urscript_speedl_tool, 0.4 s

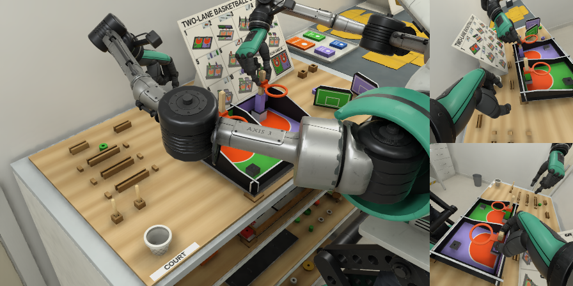R 130 554 987, 30 90 -31, -73 1 -69, 10, tips 15 29 124, 15 63 125, 7 45 63, -10 43 56, -22 42 51. L -117 522 859, 22 97 -12, -47 0 -88, 29, tips 15 -16 124, 15 -77 126, 6 -43 74, -10 -40 66, -21 -39 60. Base. Camera 707, 0 62 78, 100 0 0

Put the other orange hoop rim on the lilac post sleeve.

speedl(in_tool([-0.020, -0.002, 0.042, 0.00, 0.00, 0.00]), a=5) # right
rq_move(255) # right
set_thumb([0.000, 0.000, 0.000]) # right
set_index([0.000, 0.000, 0.000]) # right
set_middle([0.000, 0.000, 0.000]) # right
set_ring([0.000, 0.000, 0.000]) # right
set_little([0.000, 0.000, 0.000]) # right
speedl(in_tool([0.000, 0.000, 0.000, 0.00, 0.00, 0.00]), a=5) # left
rq_move(176) # left
set_thumb([0.000, 0.000, 0.000]) # left
set_index([0.000, 0.000, 0.000]) # left
set_middle([0.000, 0.000, 0.000]) # left
set_ring([0.000, 0.000, 0.000]) # left
set_little([0.000, 0.000, 0.000]) # left
set_base([0.000, 0.000, 0.000])
